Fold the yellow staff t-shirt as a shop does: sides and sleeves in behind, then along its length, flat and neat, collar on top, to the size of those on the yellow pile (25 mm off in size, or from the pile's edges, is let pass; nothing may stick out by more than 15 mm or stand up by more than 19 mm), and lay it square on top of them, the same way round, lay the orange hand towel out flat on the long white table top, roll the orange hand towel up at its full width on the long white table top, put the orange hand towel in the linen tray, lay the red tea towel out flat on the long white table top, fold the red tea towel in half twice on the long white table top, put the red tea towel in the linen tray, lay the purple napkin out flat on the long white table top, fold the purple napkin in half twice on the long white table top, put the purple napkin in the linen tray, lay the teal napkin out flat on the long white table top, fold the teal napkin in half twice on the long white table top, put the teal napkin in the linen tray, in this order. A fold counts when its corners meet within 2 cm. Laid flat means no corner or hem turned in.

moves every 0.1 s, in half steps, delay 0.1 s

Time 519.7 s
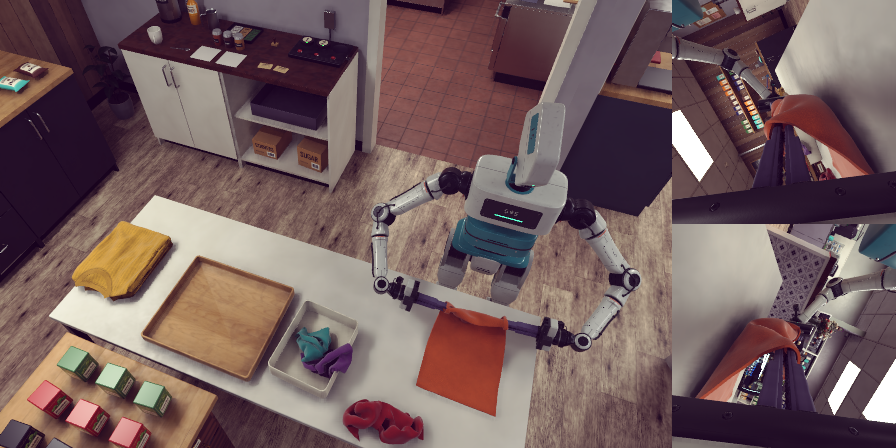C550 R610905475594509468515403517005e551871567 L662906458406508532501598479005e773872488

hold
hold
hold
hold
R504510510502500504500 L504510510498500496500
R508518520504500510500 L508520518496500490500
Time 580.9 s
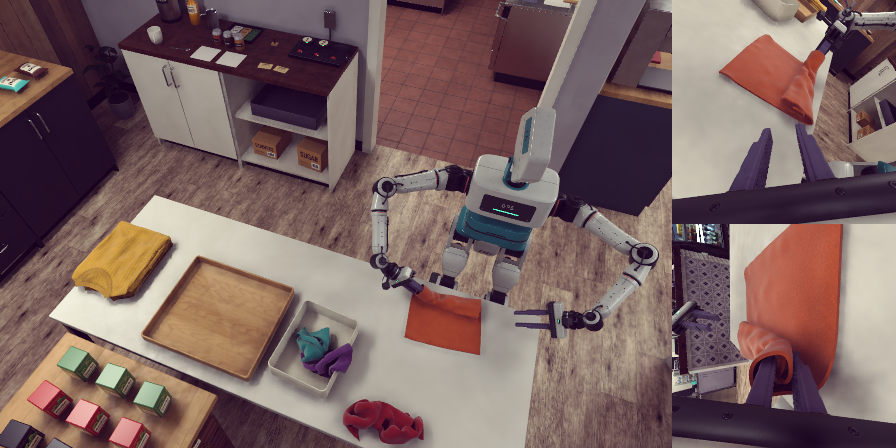C550 R598925499578555469451583526020e551848583 L678912469421553531490439579035e780847494

L498500502496502502500
L498500502496502502497
L498500500494504502500
L496500500494504502500
L496498500496504502500
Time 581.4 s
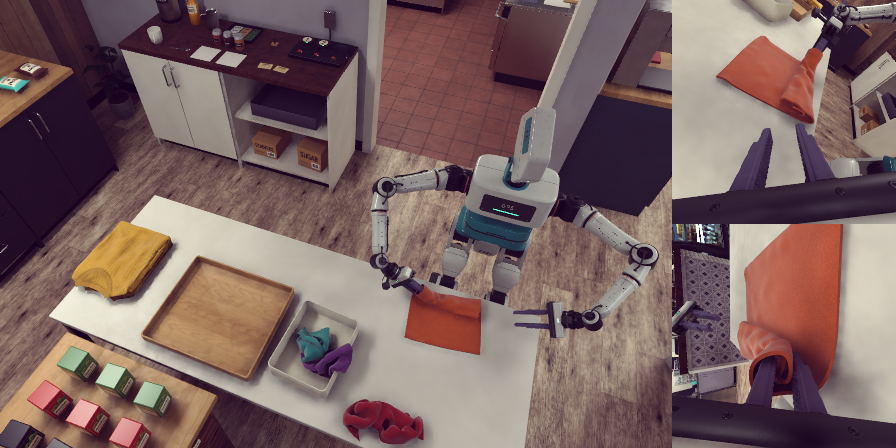C550 R598925499578555469451583526020e551848583 L677912469421553531494443582035e780847494

L498498502496504502500
L498500500496502502500
L498500500494502502500
L498500502494504502505
L498500502496504502500
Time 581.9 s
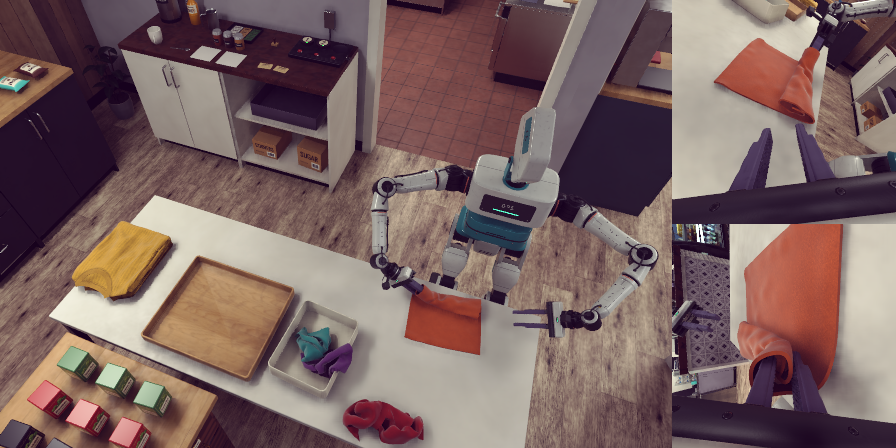C550 R598925499578555469451583526020e551848583 L677912469421552531498447585035e780848494

L498500502496502502500
L498500502494502502497
L498500502494504502500
L498500502496504502500
L498500500496504502500
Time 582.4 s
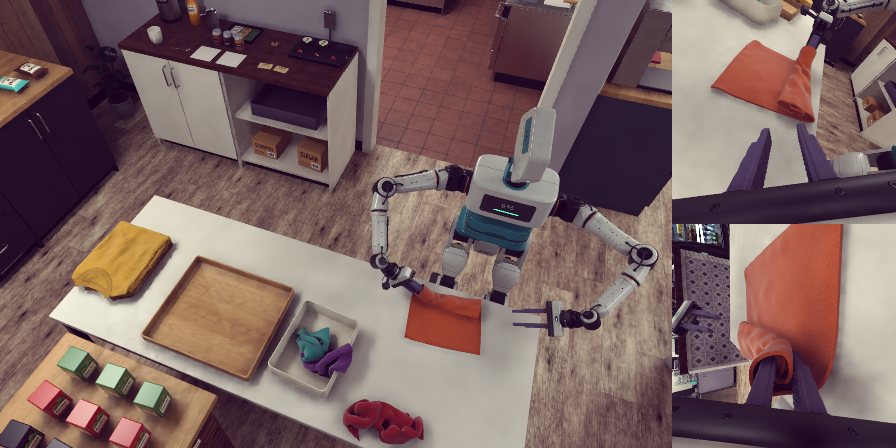C550 R598925499578555469451583526020e551848583 L676912470420552531501451587037e780848494

L498500502494504502500
L496500502494502502500
L498498502496502502500
L498498500496504502505
L498500500494504502500
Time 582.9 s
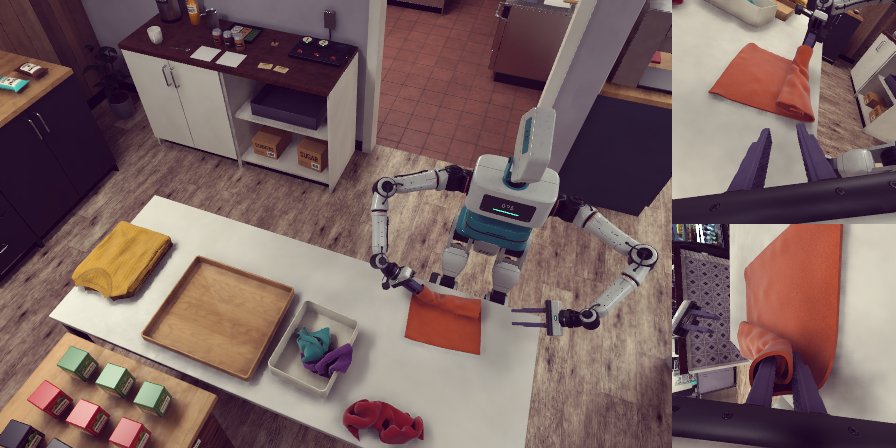C550 R598925499578555469451583526020e551848583 L675912470420552531505455589037e780849494

L496500502494504502503
L498498502496502502500
L498498500496502502500
L498500500494504502500
L498500500494504502500
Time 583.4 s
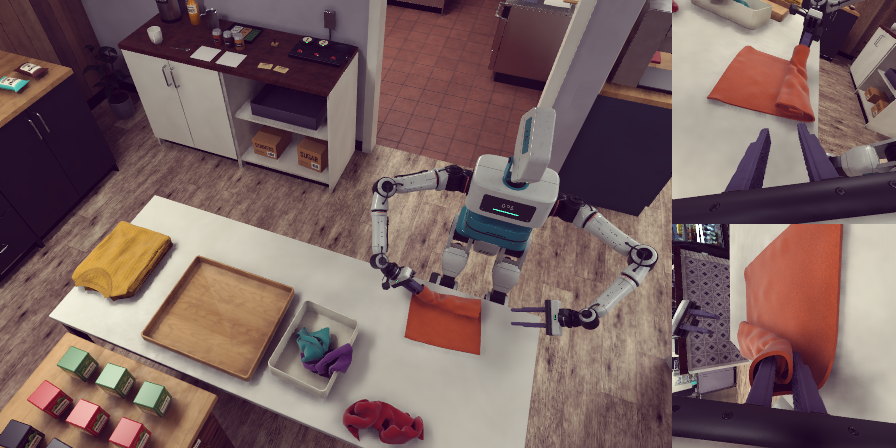C550 R598925499578555469451583526020e551848583 L675912470420552531509460591040e780849494

L498500500496504502500
L498500502496502502500
L498500502
hold
hold
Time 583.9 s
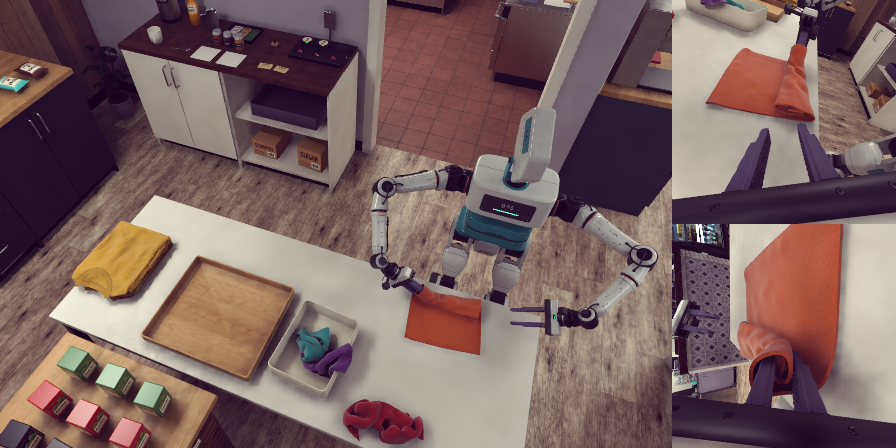C550 R598925499578555469451583526020e551848583 L674912471420552531511462592040e780849494

L498500500498502502500
L498500500496504502505
L498500502494504502500
L498500502494504502500
L498500502496502502497
L498500500496502502500
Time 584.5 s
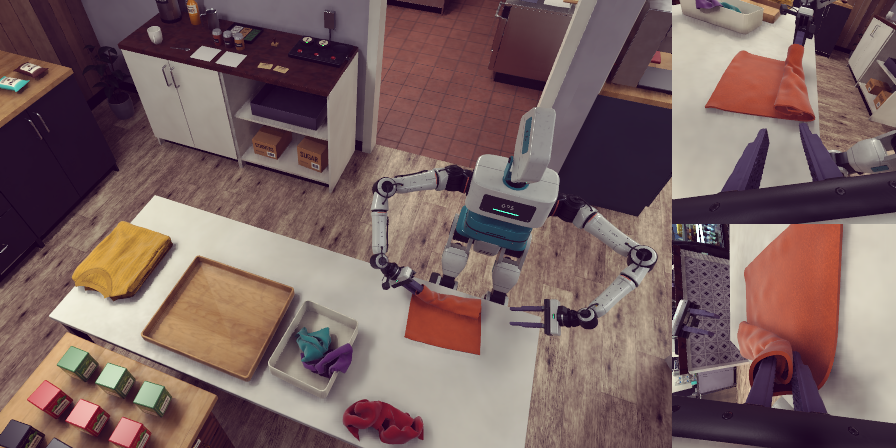C550 R598925499578555469451583526020e551848583 L674912471420552531515467593045e780850494

L498498500494504502500
L496498502492506504500
L492500504484510506504
L488500506476516510500
L486498506470518512500
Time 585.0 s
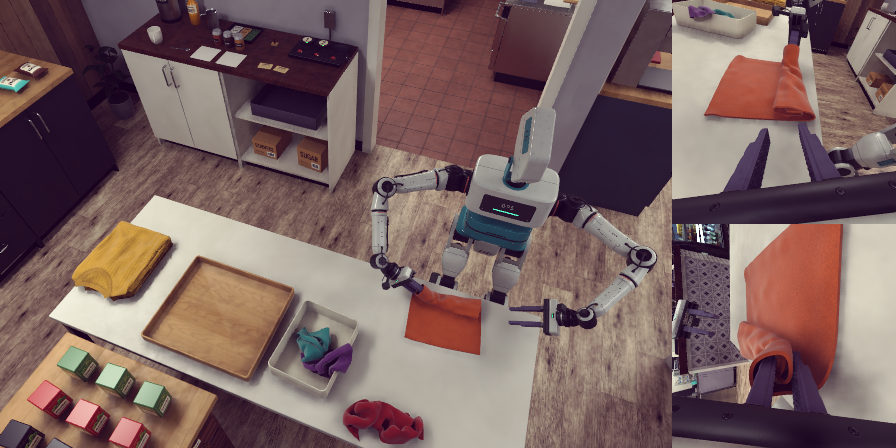C550 R598925499578555469451583526020e551848583 L673912472420551531522477595042e780851494

L486498506470518514510
L486498508470520514500
L486500508470520512500
L484498508470518512500
L486498508470518512506
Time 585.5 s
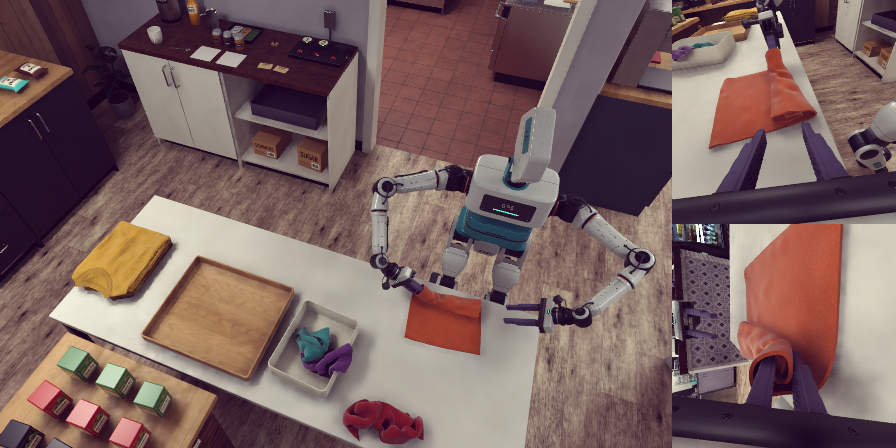C550 R598925499578555469451583526020e551848583 L669912474419550531541508591052e779854493

L486498506470518514500
L486498506470518514500
L486500508470518512500
L484498508470518514506
L484500506470518514500
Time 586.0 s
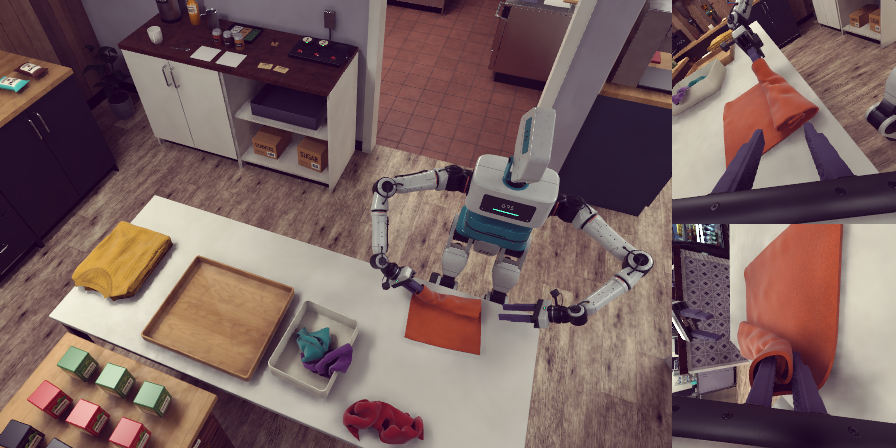C550 R598925499578555469451583526020e551848583 L665911475418548532552539576064e779857493

L486500506470518514500
L486498506470518514500
L486498506470518512505
L486500506468518513500
L486502508468516515504
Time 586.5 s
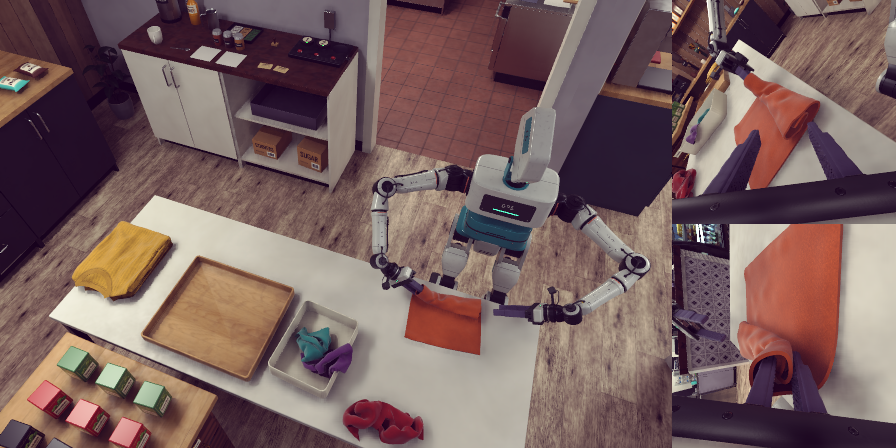C550 R598925499578555469451583526020e551848583 L661911477418547532557565551069e777860492

L486500508470516516500
L486500506470516514500
L486502506470516514500
L484500508470518514506
L486500508470518514500
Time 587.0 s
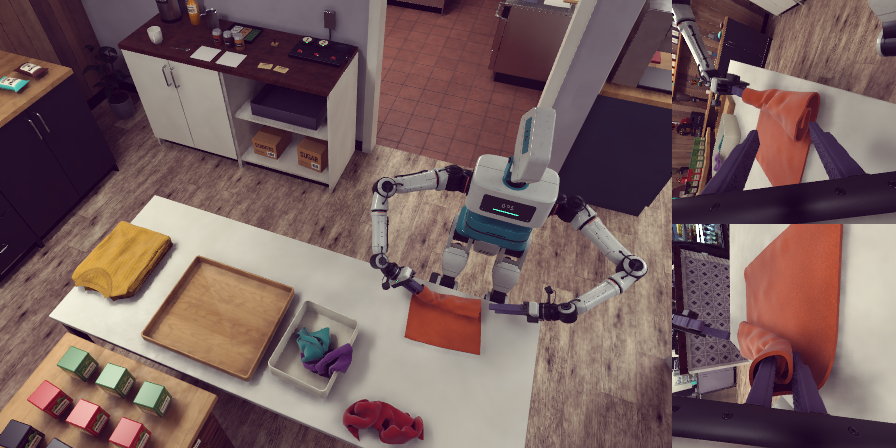C550 R598925499578555469451583526020e551848583 L657912479416544533552583520079e776864492

L486500506470516514500
L486502506468516515500
L486502508468516515506
L486500508470516516500
L486502508470514516500
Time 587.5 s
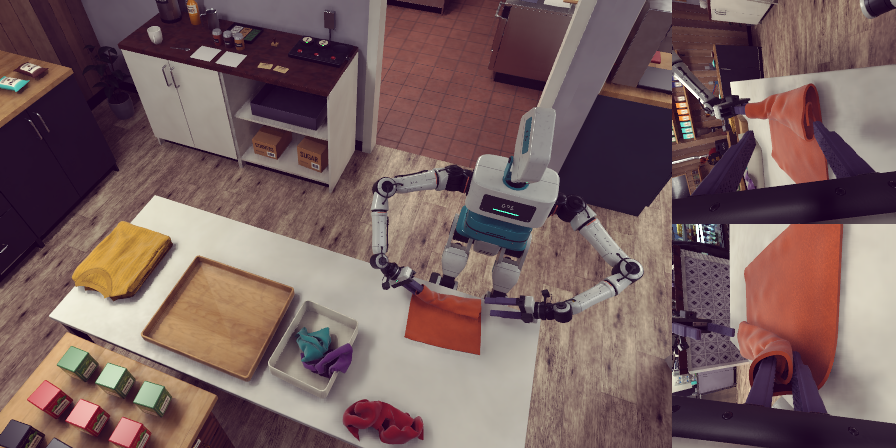C550 R598925499578555469451583526020e551848583 L653912480416542533539591486085e774868492

L486502506468514515500e494510498
L486502506468516515506e492508496
L486502506470516514500
L486502508470514516500
L486502508468514517500
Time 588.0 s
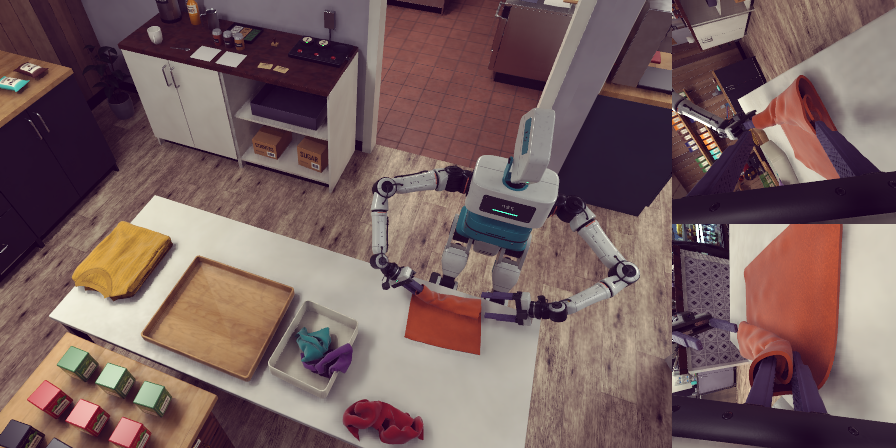C550 R598925499578555469451583526020e551848583 L649912482415539534522586455091e772872492

L486502506468514517505
L486502506470514516500
L486502506470514514504
L486504506468512515500
L484502506468512517500
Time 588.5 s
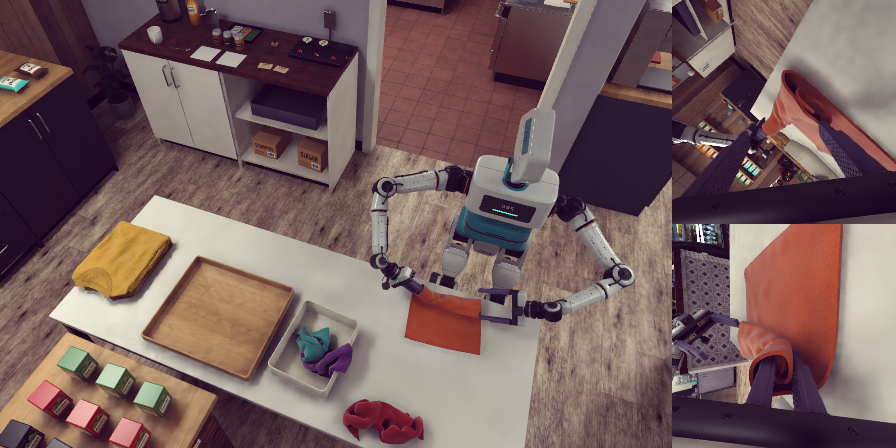C550 R598925499578555469451583526020e551848583 L644913484413536534501570429100e770877492

L484502508468514517500
L486504508468514517506
L486502508468512517500
L486504506468512517500
L486502506468512517500
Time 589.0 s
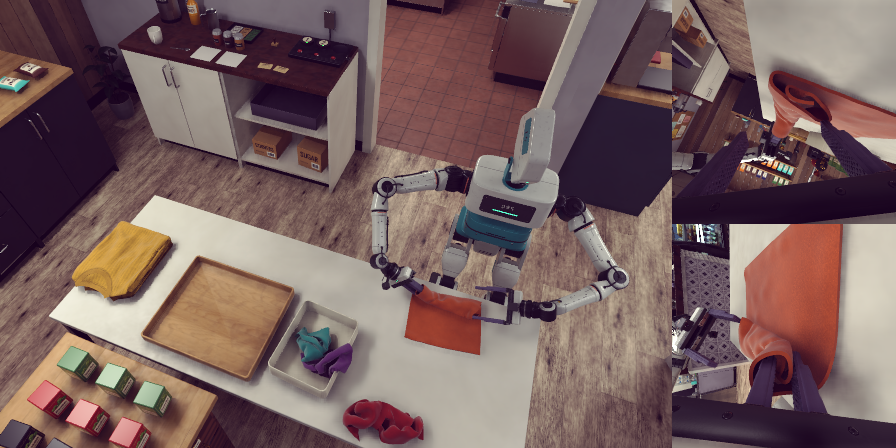C550 R598925499578555469451583526020e551848583 L640913486412533535482544412106e768883493

L486504508468512517506
L486504508468510517500
L486502506470510516500
L486504506468512517500
L488504506470512516500
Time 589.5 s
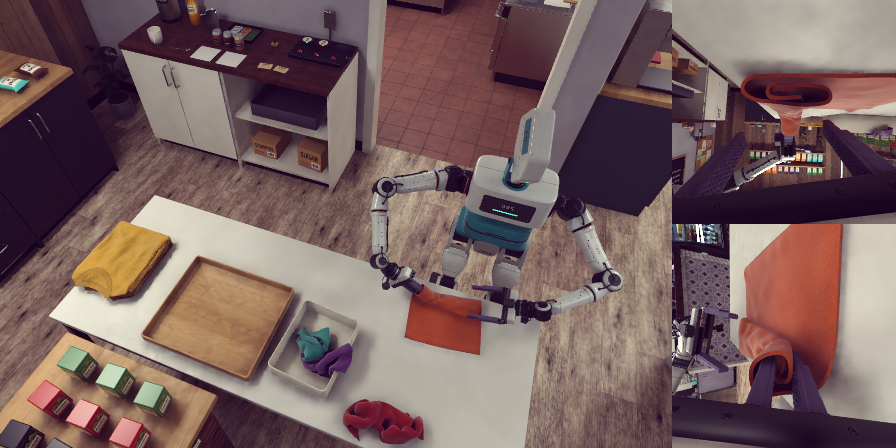C550 R598925499578555469451583526020e551848583 L636914488411529535467512406112e765889495

L492502504482506510500
L498500502494502502506
L500500500500500500500
L500500500
L500500500500500500497
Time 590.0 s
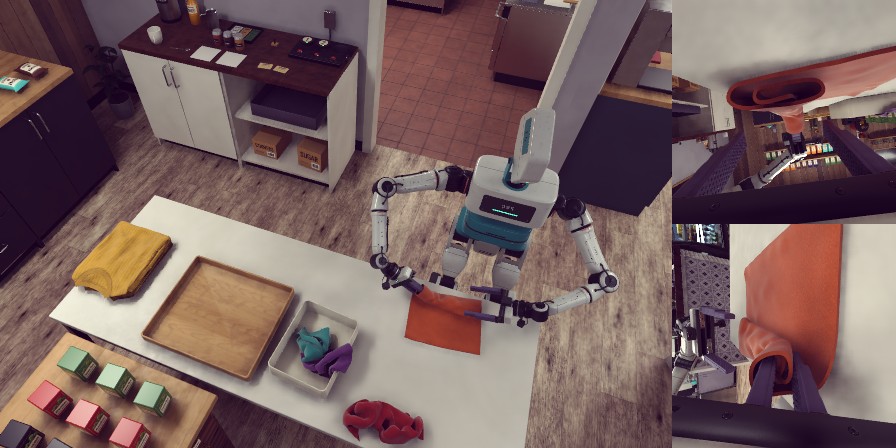C550 R598925499578555469451583526020e551848583 L635914489411528536463499407118e764891496

L500500500500500500500
L500500500
hold
hold
L498514500
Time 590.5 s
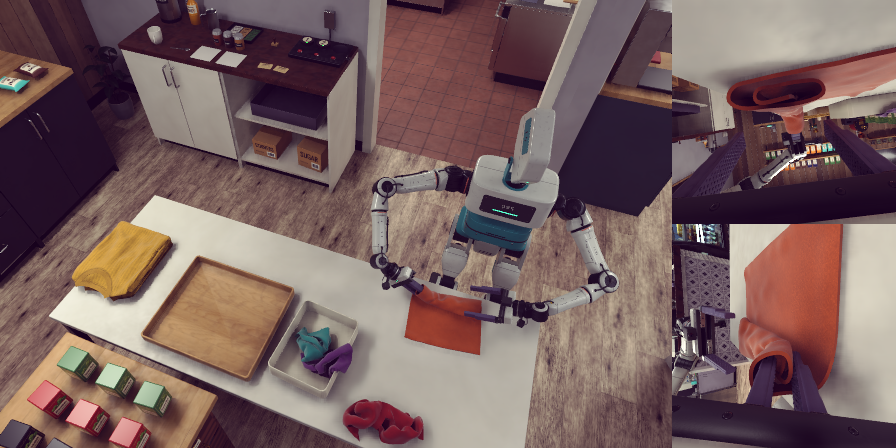C550 R598925499578555469451583526020e551848583 L635914489411527536463499407115e764891496

L496528500500500500505e494506502
L496532500
L494530500
L494528502
L496526502500500502500
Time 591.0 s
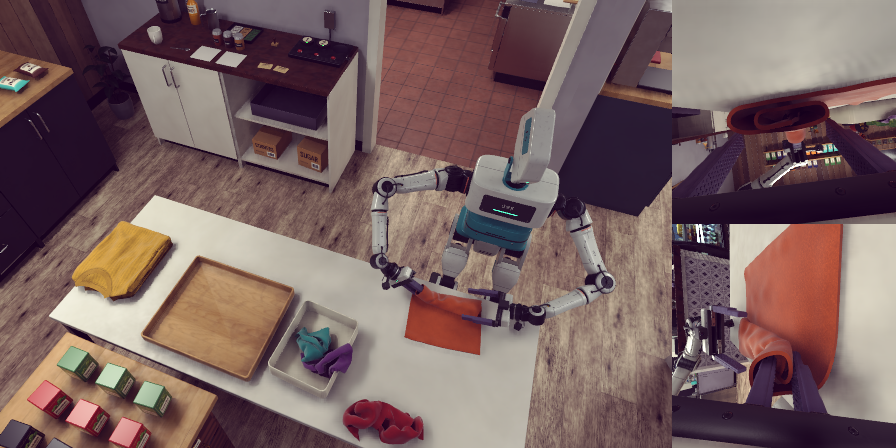C550 R598925499578555469451583526020e551848583 L634922489411527536463499407120e762894497

L496524502
L496524502502500502500
L496514500
hold
hold
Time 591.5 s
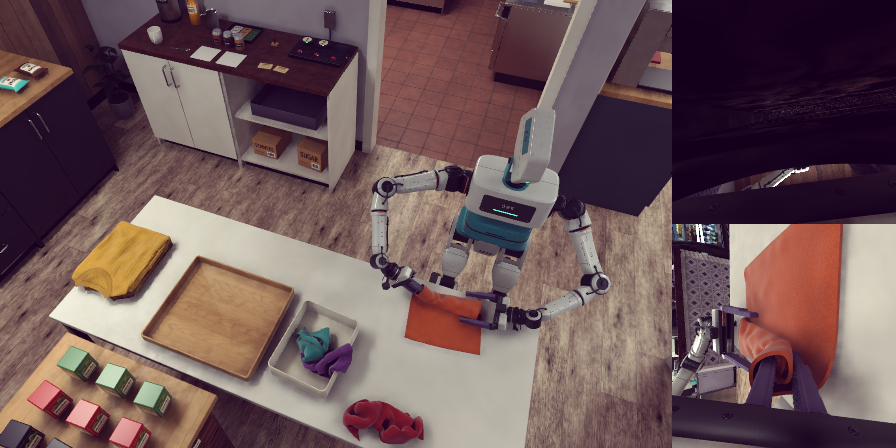C550 R598925499578555469451583526020e551848583 L633926489410525536463499407120e760897498

L500500500500500500484
hold
hold
hold
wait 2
L500498500500500500490
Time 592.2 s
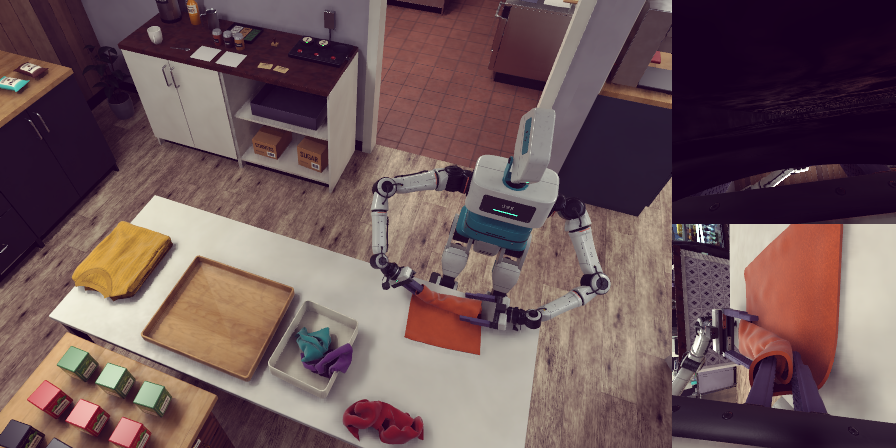C550 R598925499578555469451583526020e551848583 L633927489410525536463500407104e760897498

L500498500500500500490
L500500498500500500493
hold
hold
L500500500500500500504
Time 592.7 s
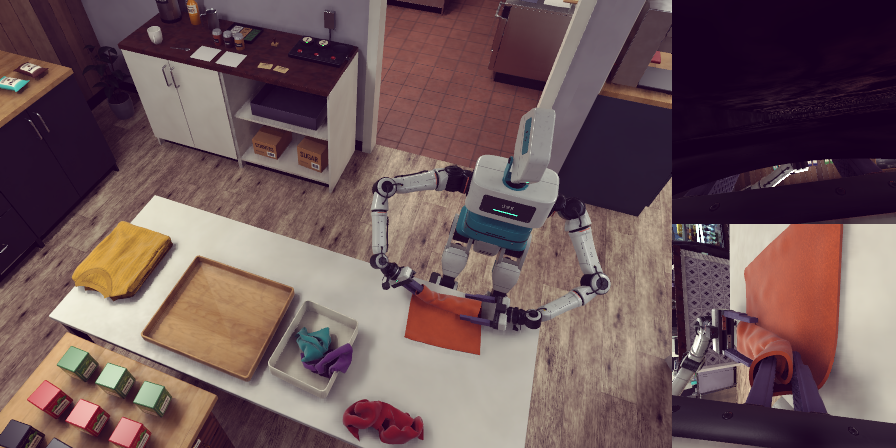C550 R598925499578555469451583526020e551848583 L633926489410525536463500407094e760897498

hold
hold
L500500500500500500490
L500500500500500500490
L500500500500500500490
L500500500500500500490
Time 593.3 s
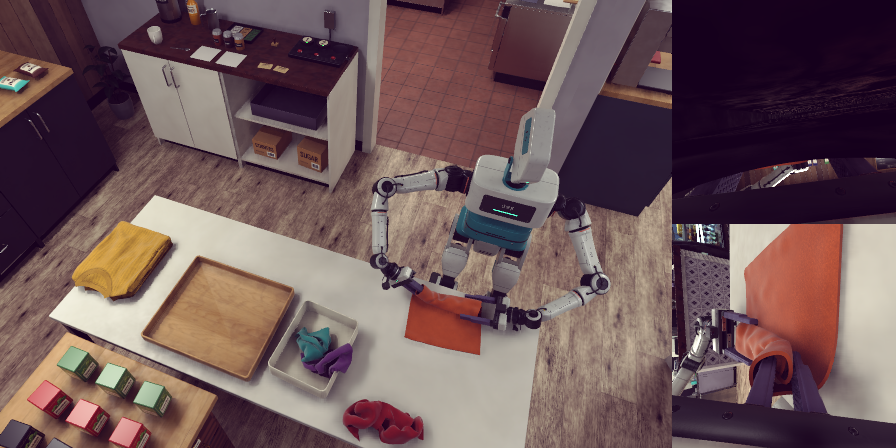C550 R598925499578555469451583526020e551848583 L633926489410525536463500407078e760897498

L500500500500500500493
hold
hold
hold
L500500500500500500490
L500500500500500500490
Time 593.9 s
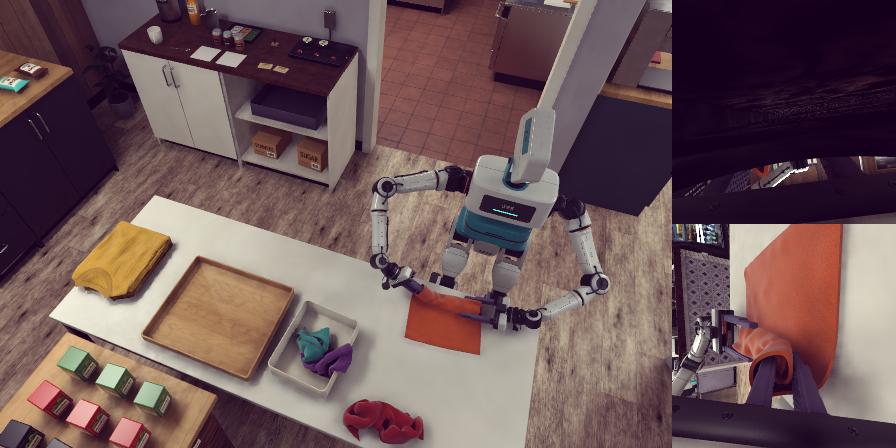C550 R598925499578555469451583526020e551848583 L633926489410525536463500407063e760897498

L500500498500500500495
hold
hold
hold
L500500500500500500490
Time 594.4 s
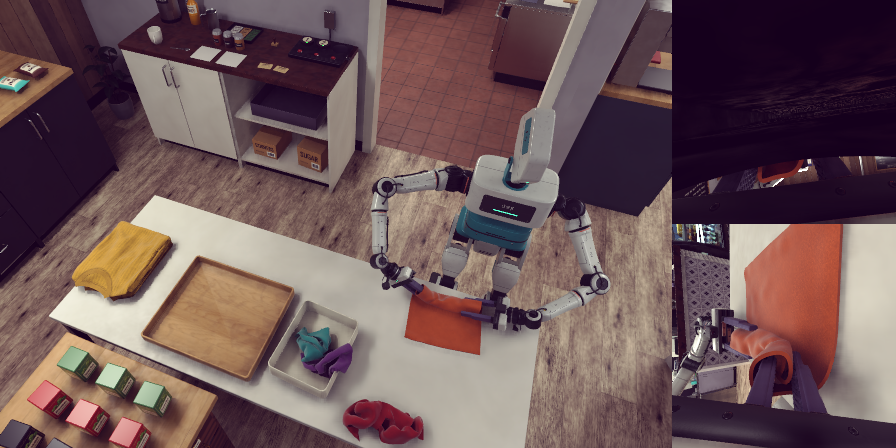C550 R598925499578555469451583526020e551848583 L633926489410525536463500407057e759897498

L500500500500500500490
L500502500500500500494
hold
hold
hold
L500500500500500498490
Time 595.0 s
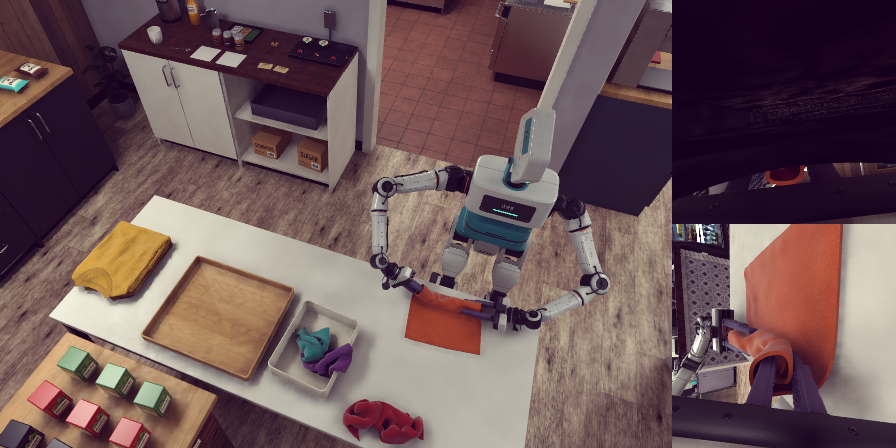C550 R598925499578555469451583526020e551848583 L633926489410525536463500407041e759897498

L500500500500500498490
L500500498498500500493
hold
L500500500
hold
